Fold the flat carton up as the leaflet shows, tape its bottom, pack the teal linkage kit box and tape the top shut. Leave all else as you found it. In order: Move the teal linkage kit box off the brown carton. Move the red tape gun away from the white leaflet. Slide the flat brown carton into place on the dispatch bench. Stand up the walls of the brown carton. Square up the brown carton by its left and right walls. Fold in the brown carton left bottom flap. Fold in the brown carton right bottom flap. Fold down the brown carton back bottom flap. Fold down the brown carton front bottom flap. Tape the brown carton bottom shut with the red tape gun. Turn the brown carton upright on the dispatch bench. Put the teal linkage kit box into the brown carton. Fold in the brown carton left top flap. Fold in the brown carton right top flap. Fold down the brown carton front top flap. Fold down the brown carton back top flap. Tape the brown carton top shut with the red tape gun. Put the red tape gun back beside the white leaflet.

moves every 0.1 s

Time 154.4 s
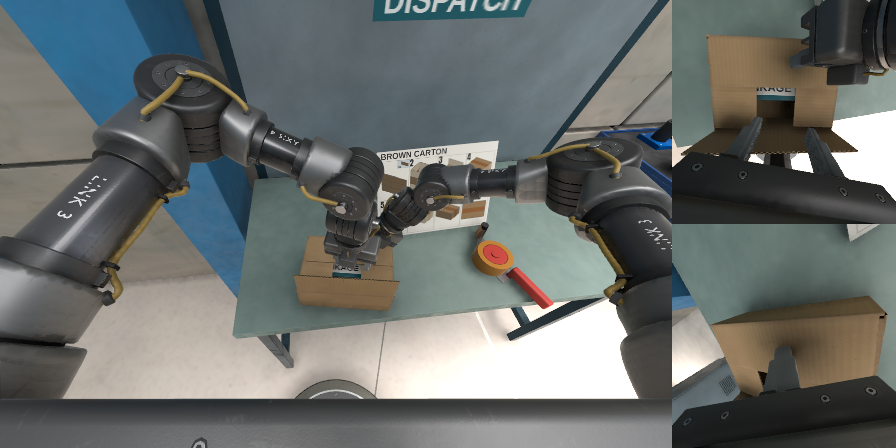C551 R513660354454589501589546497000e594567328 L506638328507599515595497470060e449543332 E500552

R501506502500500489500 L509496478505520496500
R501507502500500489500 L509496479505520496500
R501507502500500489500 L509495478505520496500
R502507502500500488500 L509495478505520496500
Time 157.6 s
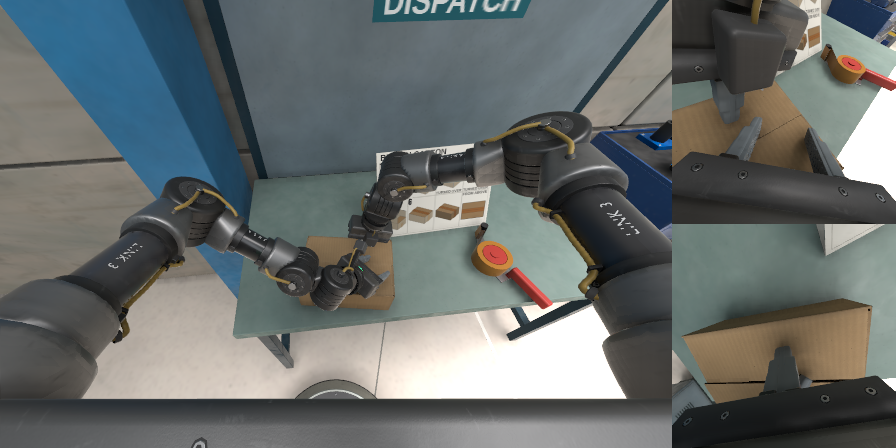C551 R513661355481598501598519497000e575561333 L525659341559558556569500427060e429588328 E500552

L501512512
L501510505
L500510502
hold
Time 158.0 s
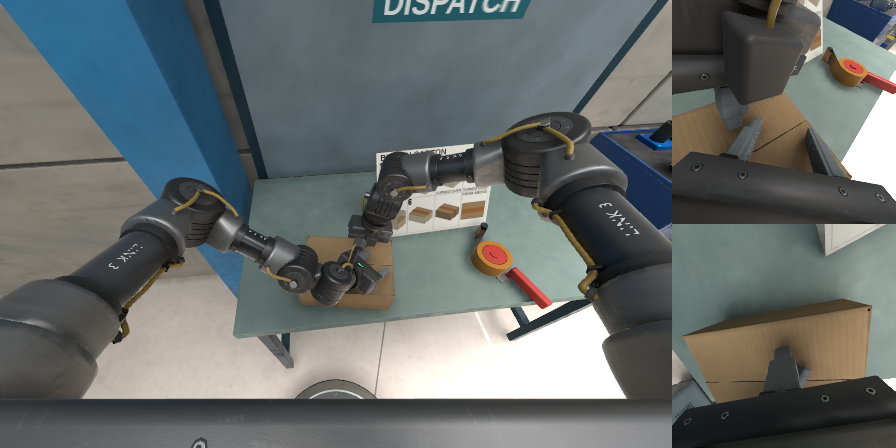C551 R513661355481598502598519497000e575561334 L526660343560557556569500427060e429588328 E500552

hold
R505494502
R511482504499500500540
R524472509504500500540
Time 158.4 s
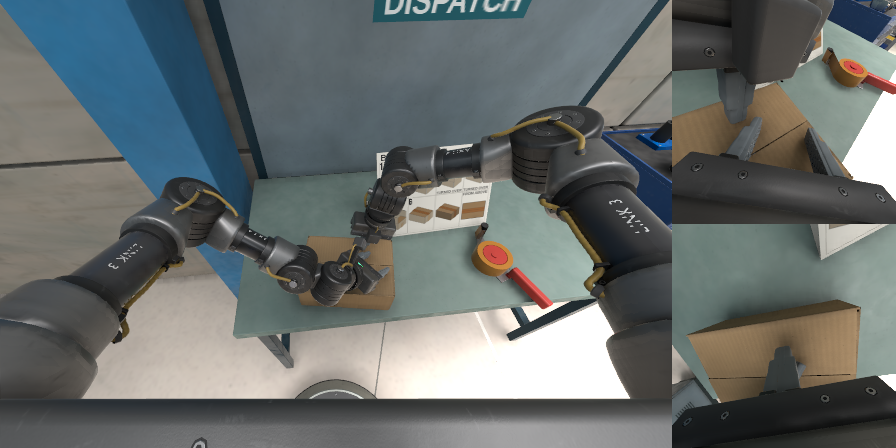C551 R516657355481598502598519497000e577559333 L526660343560557557569500427060e429588328 E500552

R537472512509500499540
R549482514514500498540e545479488
R556493514517499498540e549488484
R560501515519499498534e554497479 Le503501500
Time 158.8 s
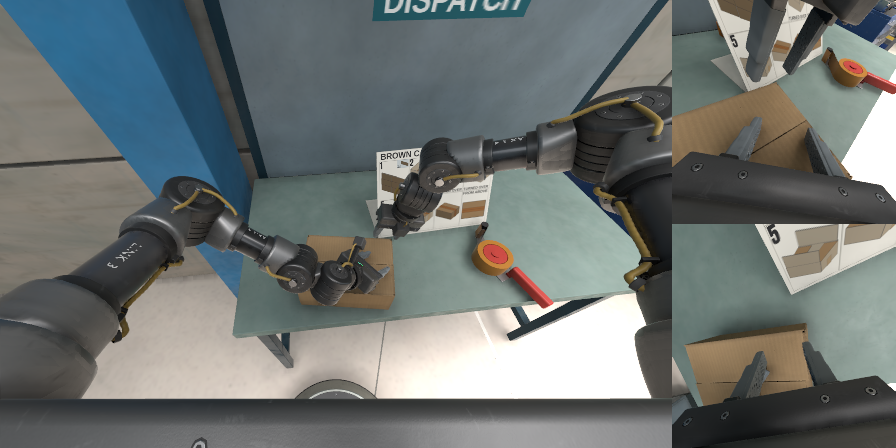C551 R535650360483596521599517501058e593550330 L526659343560557557569500427060e428588328 E500552

R560502515520500498500e555504476
R560502515521500498500e555506471
R559502513521500498500e555511466
R559501513520500498500e558521458
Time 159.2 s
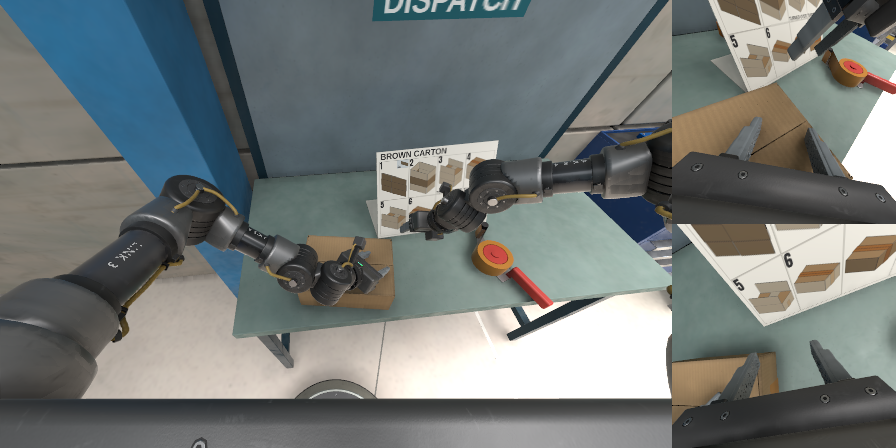C551 R557650365485587546599514506070e614553319 L526659343560557556569500427060e429587328 E500552

R559501514520500498500
R560501514521499498500
R559500513521499498500
R560501511520499498500e541525444
